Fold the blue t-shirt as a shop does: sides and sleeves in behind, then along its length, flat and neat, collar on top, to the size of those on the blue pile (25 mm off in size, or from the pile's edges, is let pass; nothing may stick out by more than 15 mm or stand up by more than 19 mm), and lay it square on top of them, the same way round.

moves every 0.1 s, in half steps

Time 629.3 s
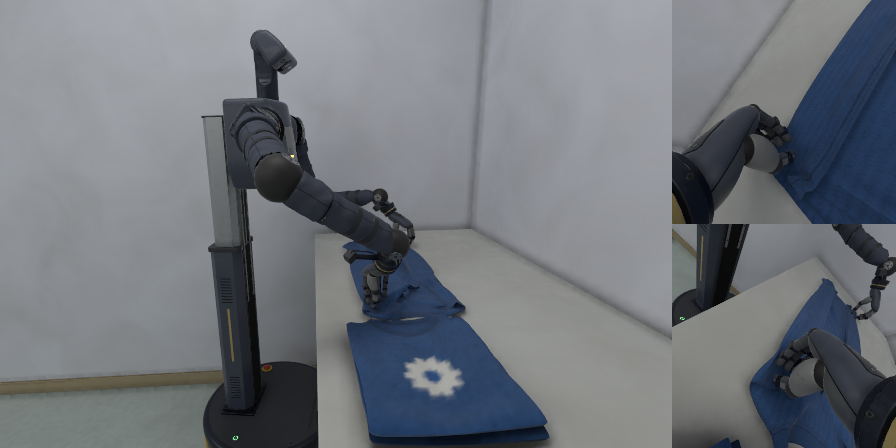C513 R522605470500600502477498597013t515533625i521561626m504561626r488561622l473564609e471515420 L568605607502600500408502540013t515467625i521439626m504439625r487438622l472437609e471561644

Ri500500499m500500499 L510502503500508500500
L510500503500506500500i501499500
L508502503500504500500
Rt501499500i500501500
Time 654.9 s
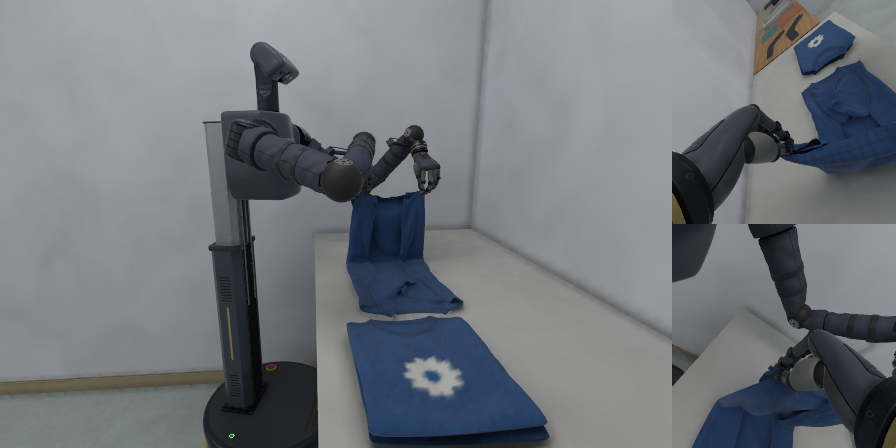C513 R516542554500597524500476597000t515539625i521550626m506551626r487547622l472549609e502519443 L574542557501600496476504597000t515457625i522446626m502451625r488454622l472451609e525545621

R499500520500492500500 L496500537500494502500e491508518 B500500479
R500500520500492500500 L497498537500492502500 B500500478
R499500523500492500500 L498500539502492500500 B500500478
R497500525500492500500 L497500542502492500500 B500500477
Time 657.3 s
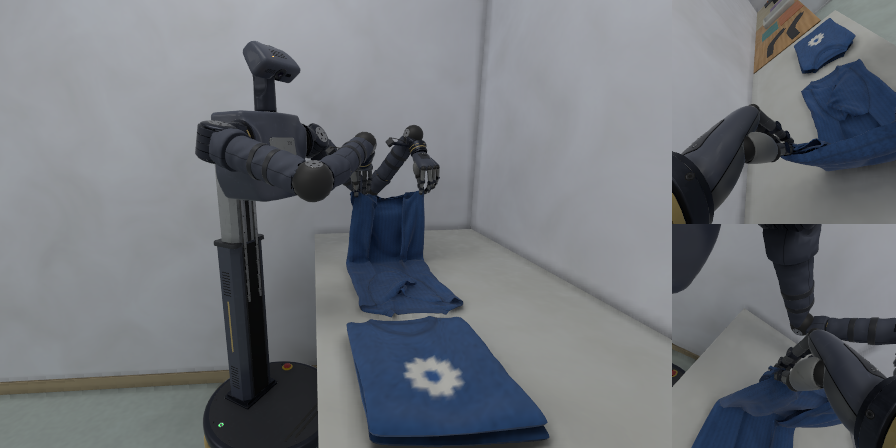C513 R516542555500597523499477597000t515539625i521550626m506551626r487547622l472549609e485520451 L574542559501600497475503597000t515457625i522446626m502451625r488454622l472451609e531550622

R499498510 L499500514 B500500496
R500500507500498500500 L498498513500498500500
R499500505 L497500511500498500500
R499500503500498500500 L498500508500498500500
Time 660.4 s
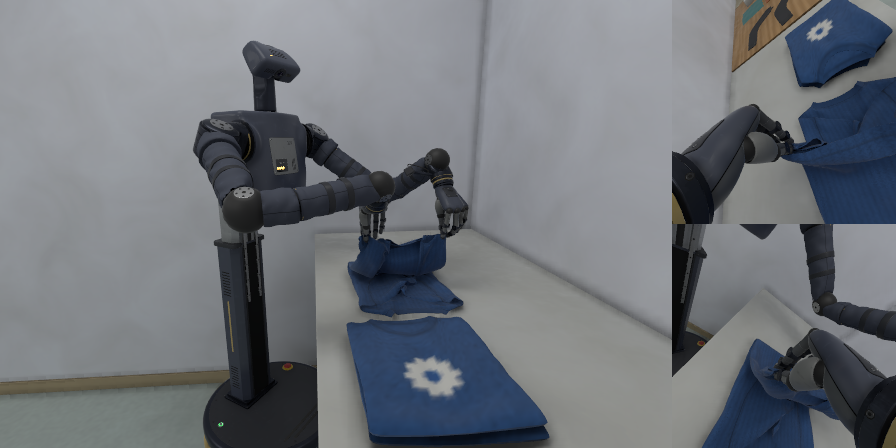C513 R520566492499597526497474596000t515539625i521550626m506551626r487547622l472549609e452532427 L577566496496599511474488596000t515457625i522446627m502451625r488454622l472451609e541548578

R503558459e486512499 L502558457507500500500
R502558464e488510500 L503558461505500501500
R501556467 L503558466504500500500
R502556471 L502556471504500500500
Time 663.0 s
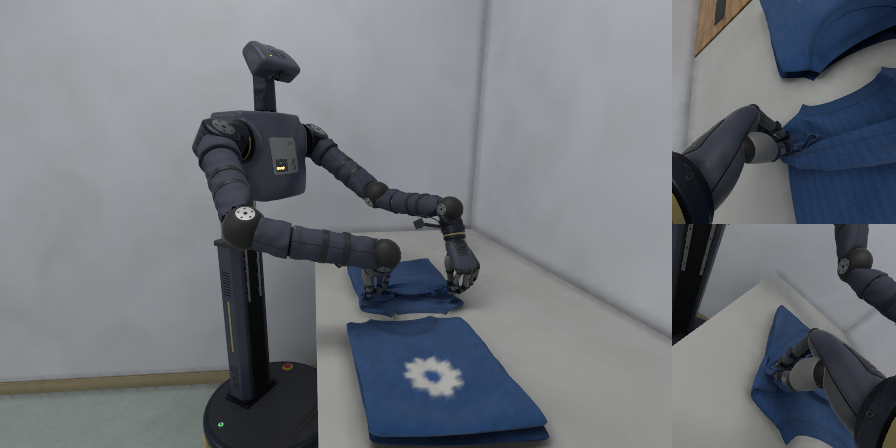C513 R520600474499596529497471596000t515539625i521550626m506551626r487547622l472549609e450543432 L578600476494597523474476594000t515457625i522446627m502451625r488454622l472451609e534545555

R500512493 L500510488502500499500
R500506496 L501506495
L499502498500500500500
L500500500
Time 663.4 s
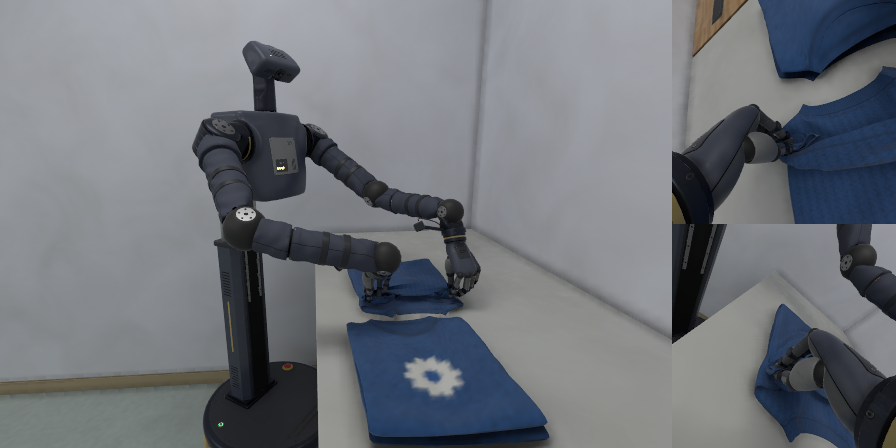C513 R520601473499596529497471596000t515539625i521550626m506551626r488547622l472549609e450543433 L578601475494597523474476593000t515457625i522446627m502451625r488454622l472451609e534544553

hold
hold
hold
R501500497t505536481i498481491m499489494r500502500l500501501 L499500498t505465482i497522490m503509495r499498500l500498501
R500500496502500499500t502518492i499496497m498499497r500508500l498508501 L500500496t502484492i498507496m502499498r499493501l499493501
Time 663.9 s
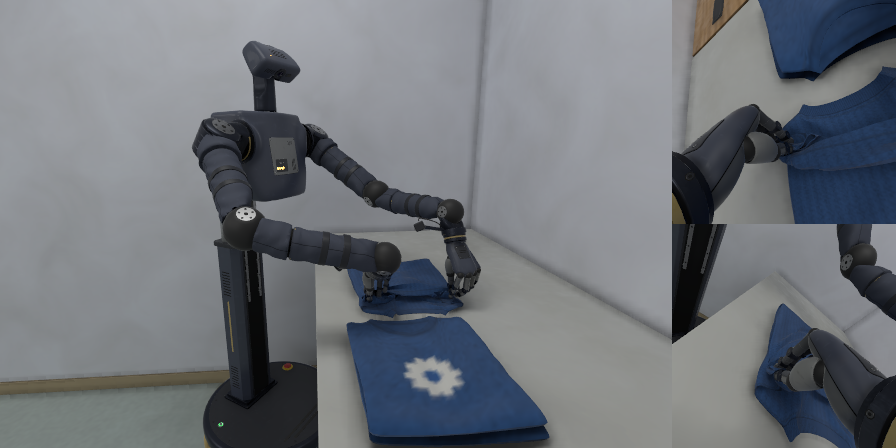C513 R520601473499596529497471596000t515539625i521551626m506551626r488548622l472550609e450543433 L578601475494597523474476593000t515457625i522446627m502450625r487452622l472450609e534544553

R500500493t501495498i500511500m498512500r499520502l499517501 L500498493t500508499i499491500m501488500r499484501l499483501
R500500493t500487499i500515500m499516500r500514500l501518500 L500498493t500518500i499490499m501485500r500483500l500481500
R501498495t501483500i500516499m500515499l502511499 L500500493t500520499i500488498m501484500r501487500l501488499
R500498496t500489501i500509500m500507500r501505499l501505499 L501500495t500512500i500492499m501492500r501493499l501495499
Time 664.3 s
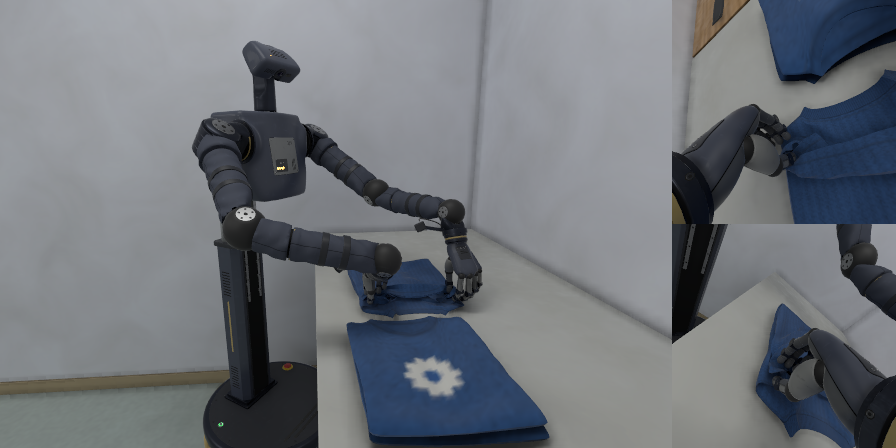C513 R520601471500596529497471596026t515527624i521567625m504568625r487564622l472568609e450543433 L578601473494597523474476593025t515473624i521434625m504433625r488434622l472431609e533542551

R500498496t500497501i500502500m500501500r500504500 L501498495t500503500i500497500
R500500493r500503500l500501500 L500500496
L498500497
hold
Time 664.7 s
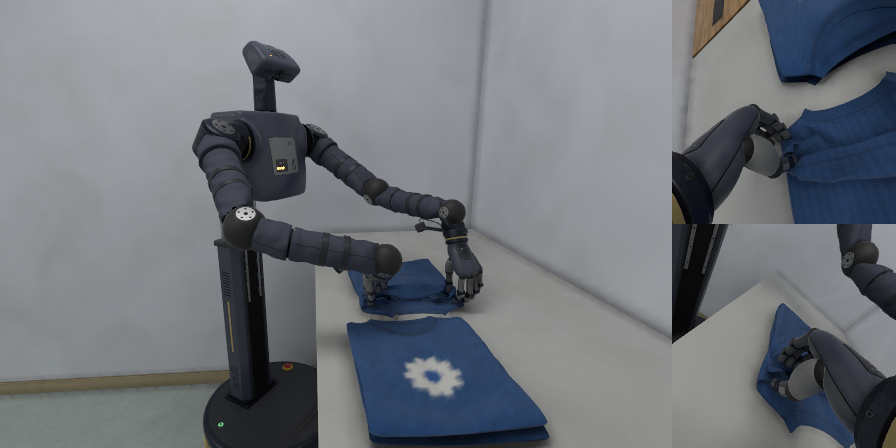C513 R521601470500596529497471596027t515526625i521568625m504567625r488568622l472570609e450543433 L578601472494597523474476593027t515474624i521432625m504432625r488432621l472430609e533541550

hold
hold
R500492500498500501500e499486491 L500492500498500501500
R500482500496500500500e497484488 L500482500497500499500
R499476498493500500500 L502476499495500499500
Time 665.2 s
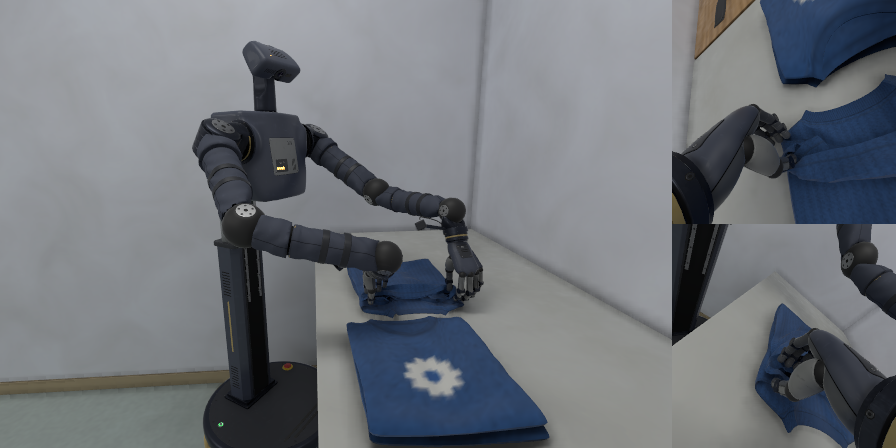C513 R521599470499596528497472596027t515526625i521567625m504567625r488568622l472570609e450541431 L578599472494597522474477594027t515474624i521433625m504432625r488432621l472430609e534542551

R498472501493500500500 L500474500495500499500
R500468500493500500500 L500470500495500499500
R502468499493500500500 L500468500495500499500e509500520
R500470500493500500500 L500470500495500499500
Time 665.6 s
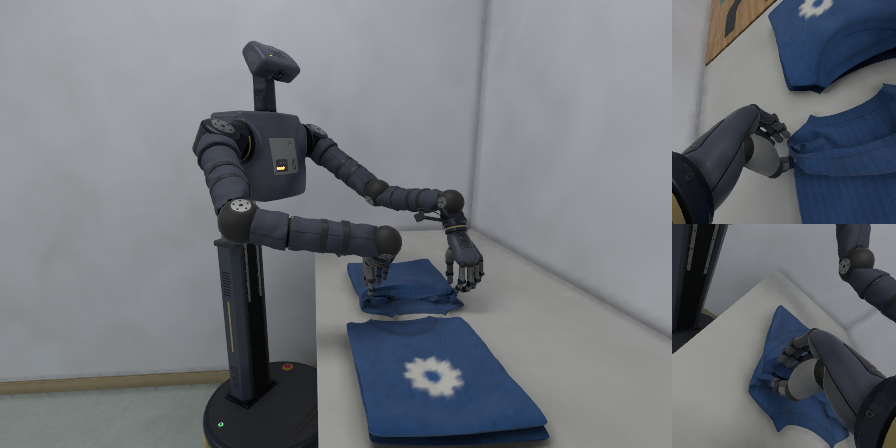C513 R521593470500597522497478597027t515526625i521567625m504567625r488568622l472570609e449538429 L578593472495598518474482595027t515474624i521433625m504432625r488432621l472430609e535543554

R500472500493500500500 L500472500495500499500
R499474498493500500500 L497476499495500499500
R499480498496500500500 L500480500495500499500
R500490500 L500488500
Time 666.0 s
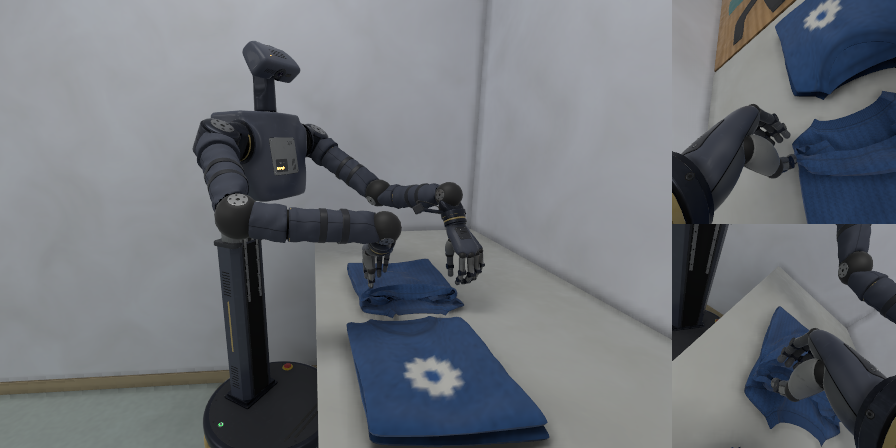C513 R520587469500598518497482598027t515526625i521567625m504567625r488568622l472570609e448535427 L578587472497599514474486595027t515474624i521433625m504432625r488432621l472430609e536543557

hold
hold
R500498500
hold
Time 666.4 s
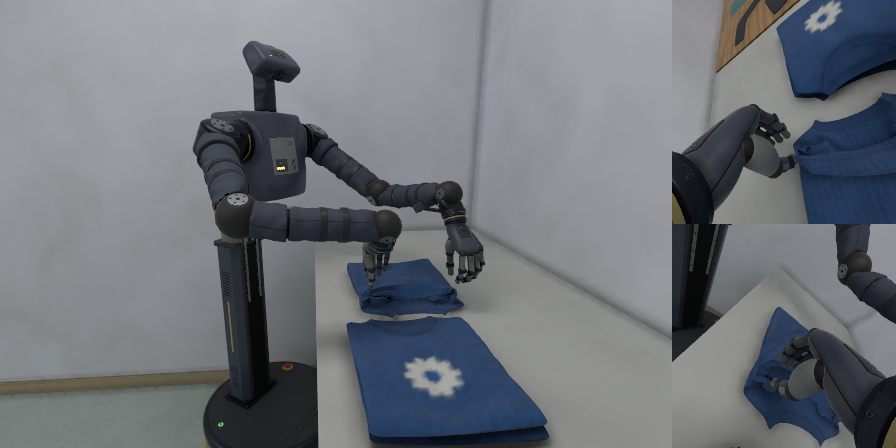C513 R521587469500598518497482598027t515526625i521567625m504567625r488568622l472570609e448535427 L578587472496599513474486595027t515474624i521433625m504432625r488432621l472430609e536543557

R500492500e501488497 L500492500e499492498
R500480500e501476497 L500480500e500478500
R500466500e500464500 L500466500e500464500
R498454501e500458500 L498454501e500458500
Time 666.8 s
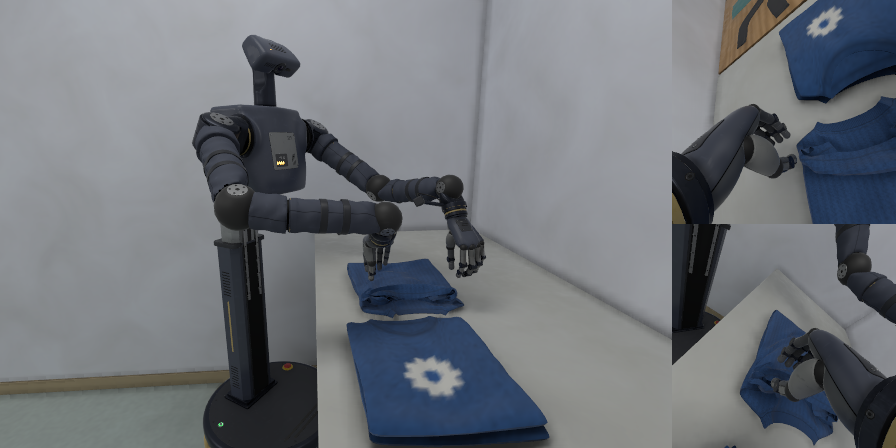C513 R521581469500598518497482598027t515526625i521567625m504567625r488568622l472570609e448530426 L578581471496599513474486595027t515474624i521433625m504432625r488432621l472430609e536539557

R498446501e499454498 L498444501e502454499
R498450501e499456498 L500450500e502456499
R500458500e500458500 L500458500e500458500
R500458500e500458500 L500458500e500458500
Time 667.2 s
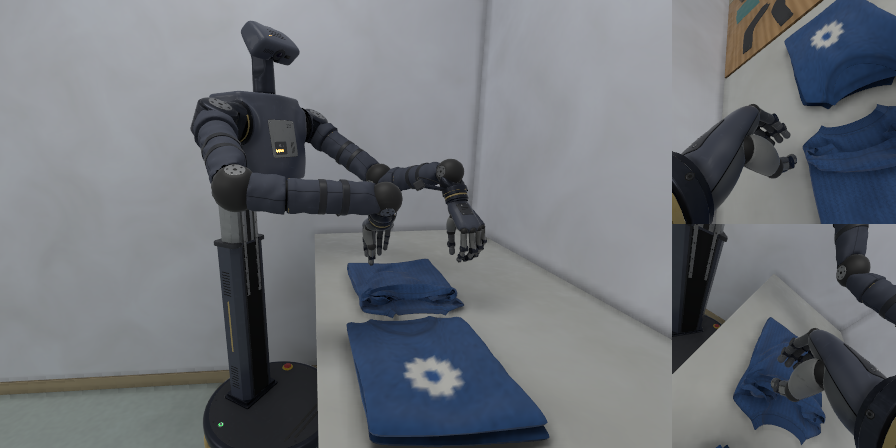C513 R521571469500598518497482598027t515526625i521567625m504567625r488568622l472570609e448521426 L578571471496599513474486595027t515474624i521433625m504432625r488432621l472430609e536529557

R501458502e500458500 L500456500e500458500
R500460500e500460500 L500460500e500458500
R498460501e500460500 L500460500e500458500
R498458501e500458500 L500458500e500458500
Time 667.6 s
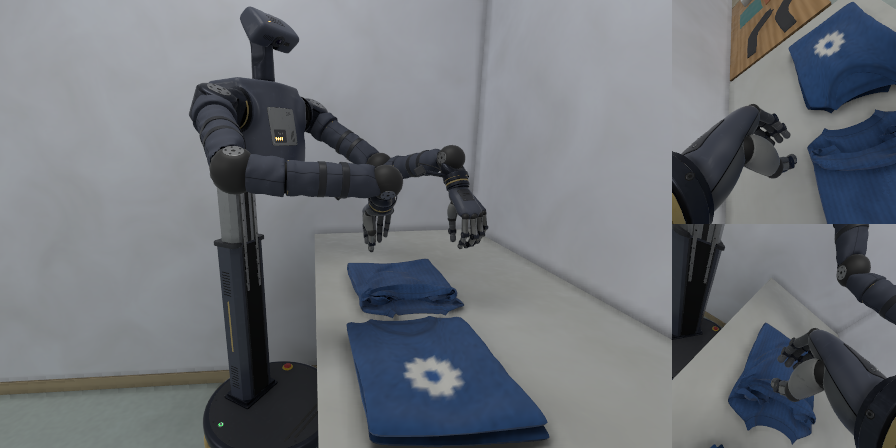C513 R520562469500598518497482598027t515526625i521567625m504567625r488568622l472570609e448512426 L578562471496599513474486595027t515474624i521433625m504432625r488432621l472430609e537520557

R500458500e500458500 L500458500e500458500
R500460500e501460502 L498462501e498460501
R500470500e502462503 L499472503e497462499
R500486500 L501486502
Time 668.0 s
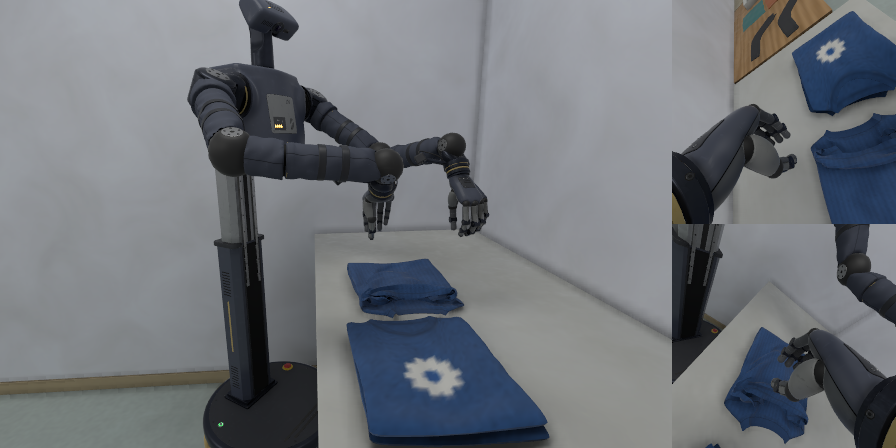C513 R520554469500598518497482598027t515526625i521567625m504567625r488568622l472570609e448503426 L578554472496599513474486595027t515474624i521433625m504432625r488432621l472430609e536511557

L500496500
hold
hold
hold
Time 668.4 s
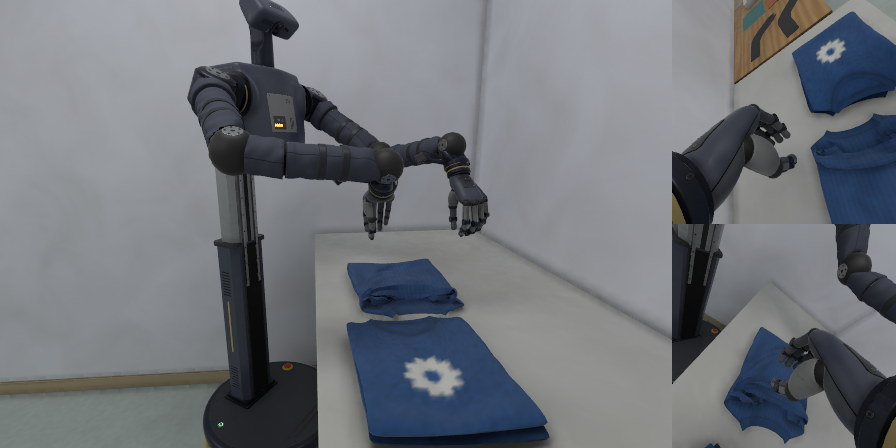C513 R521555469500598518497482598027t515526625i521567625m504567625r488568622l472570609e448502427 L578555471496599513474486595027t515474624i521433625m504432625r488432621l472430609e536511557

hold
B500500497
B500500489
B500500479
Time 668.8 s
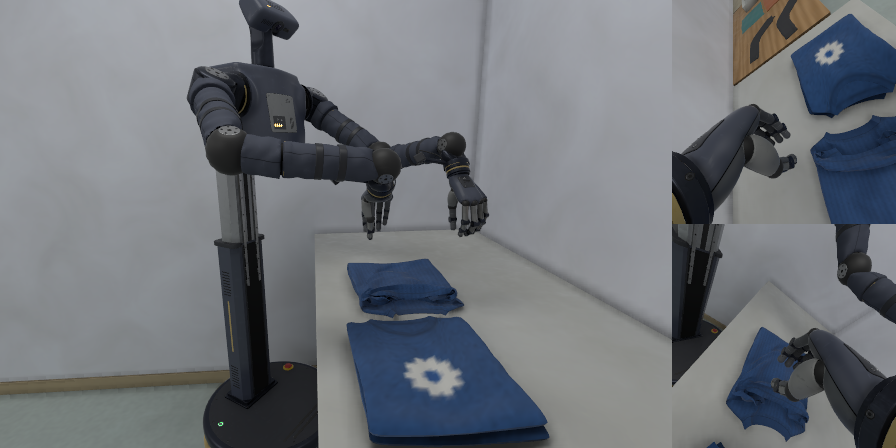C513 R519554468500598518499482598027t515526625i521567625m504567625r488568622l472570609e447502426 L577554469497599513476486596027t515474624i521433625m504432625r488432621l472430609e536511555

L498500497 B500500469
B500500460
B500500451
R497498500 L496498498 B500500443
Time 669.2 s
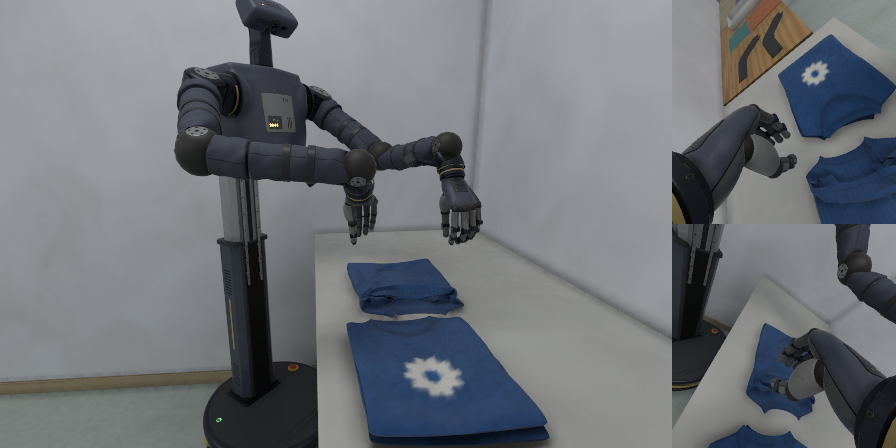C513 R507554457502598518512482598027t515526625i521567625m504567625r488568622l472570609e432502426 L565554451498599514488486598027t515474624i521433625m504432625r488432621l472430609e536511543

R497498500 B500500437
B500500431
R497500500 B500500426
B500500422
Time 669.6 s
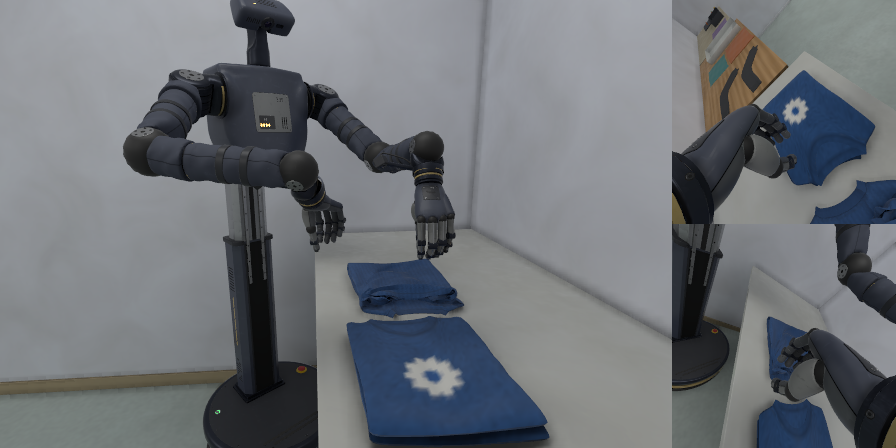C513 R489554445505598517529482594027t515526625i521567625m504567625r488568622l472570609e407502428 L544554428501599514506486599027t515474624i521433625m504432625r488432621l472430609e532511522

L498498499 B500500420
B500500419
B500500419
R500500500499502502500 B500500420
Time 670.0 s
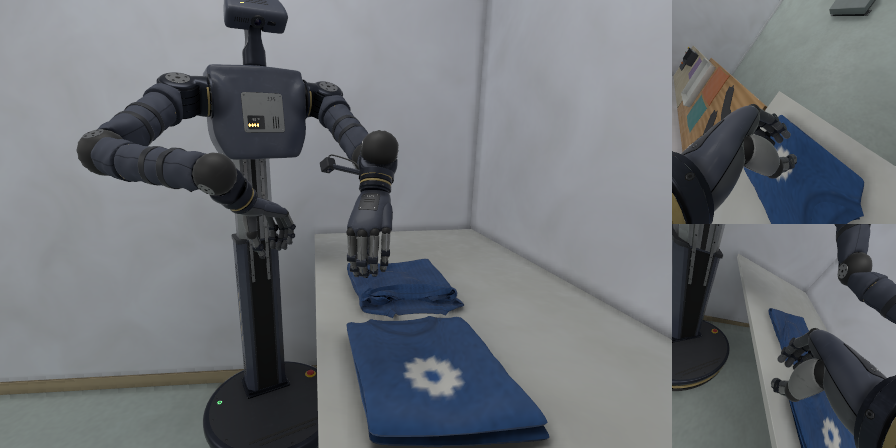C513 R458554433510598515554482582027t515526625i521567625m504567625r488568622l472570609e378502438 L506554402505599513533486593027t515474624i521433625m504432625r488432621l472430609e522511499

B500500422
R499498502500500500500 B500500425
B500500430
L501500502 B500500436
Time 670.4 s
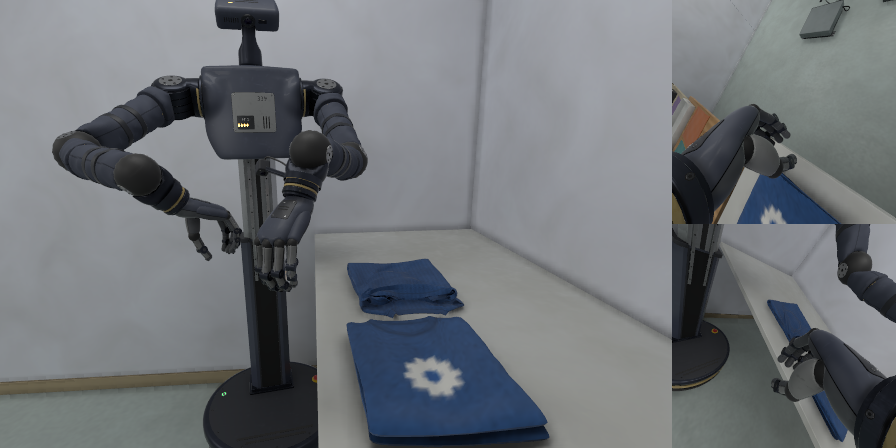C513 R431554431513598512571482568027t515526625i521567625m504567625r488568622l472570609e353502453 L472554389508599512552486584027t515474624i521433625m504432625r488432621l472430609e508511480

R502500500 B500500443
R504500501 B500500451
L504500501 B500500460
B500500469
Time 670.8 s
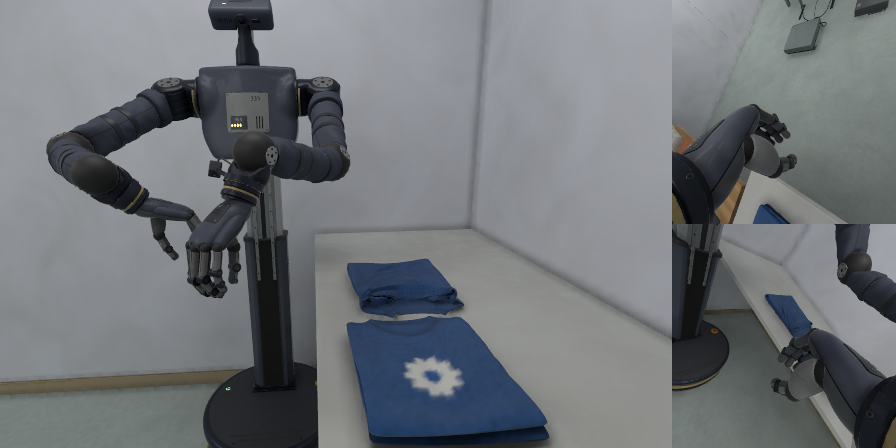C513 R414554432514598510580482558027t515526625i521567625m504567625r488568622l472570609e339502466 L449554386509599511563486576027t515474624i521433625m504432625r488432621l472430609e496511469

B500500478
B500500488
R504500500 L504500500 B502500496
B507500500
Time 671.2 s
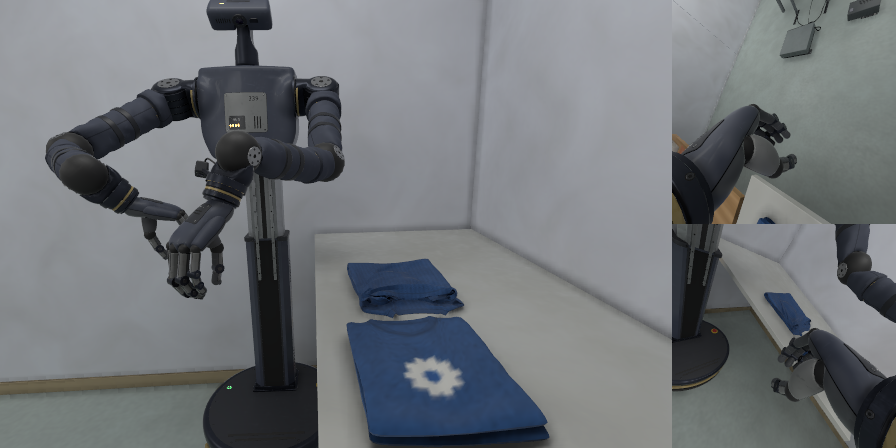C513 R411554432515598510582482555027t515526625i521567625m504567625r488568622l472570609e336502470 L444554385510599510566486574027t515474624i521433625m504432625r488432621l472430609e493511466

B516500501
B526500501
B535500501
B543500500
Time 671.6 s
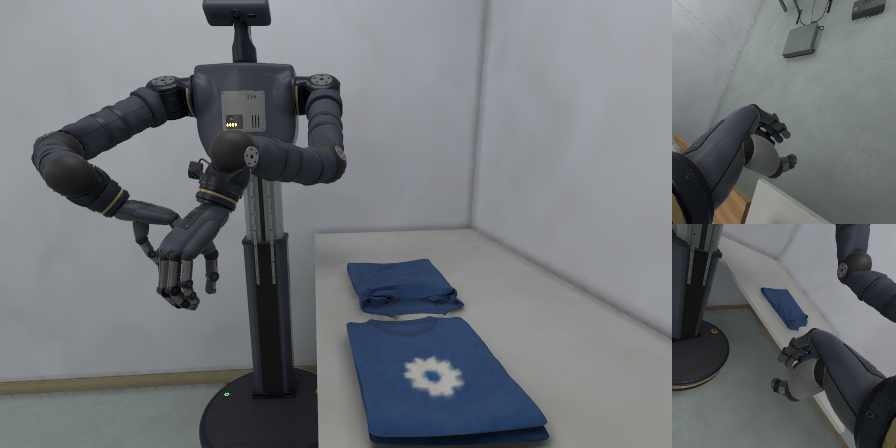C513 R412554420514598510581483555027t515526625i521567625m504567625r488568622l472570609e336502460 L445554373509599510566486574027t515474624i521433625m504432625r488432621l472430609e493511456

B549500500
B555500500
B559500501
B563500501
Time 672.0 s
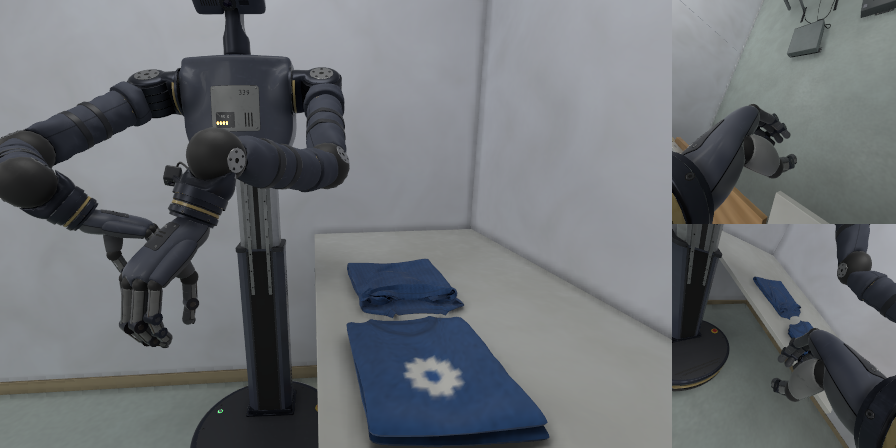C513 R413554396514598510581483555027t515526625i521567625m504567625r488568622l472570609e337502436 L446554349509599510566486574027t515474624i521433625m504432625r488432621l472430609e494511433

B565500500
B565500500
L500500500 B564500500
R500498502 B561500501
